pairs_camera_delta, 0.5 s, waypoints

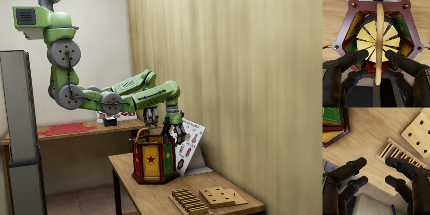R 60 168 1546, 6 99 14, 80 4 -60, 29, tips 18 -23 146, 18 22 146, -18 23 146, -18 -23 146. L -56 89 1784, 6 99 14, 37 11 -92, 25, tips 18 21 147, 18 -20 146, -18 -21 146, -18 21 147. Base. Camera 642, -6 -99 -14

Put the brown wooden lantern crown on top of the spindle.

R: thumb thumb_x=+0 thumb_y=+0 thumb_z=+0 index index_x=+0 index_y=+1 index_z=+0 middle middle_x=+0 middle_y=+0 middle_z=+0 ring ring_x=+0 ring_y=+0 ring_z=+0 | L: position x=-34 y=-19 z=+79 rotation rx=+0.0 ry=+0.0 rz=+0.2 grip=+1 thumb thumb_x=+0 thumb_y=+0 thumb_z=+0 index index_x=+0 index_y=+0 index_z=+0 middle middle_x=+0 middle_y=+1 middle_z=+0 ring ring_x=+0 ring_y=+0 ring_z=+0 | base forward=+0 left=+0 turn_left=+0.0
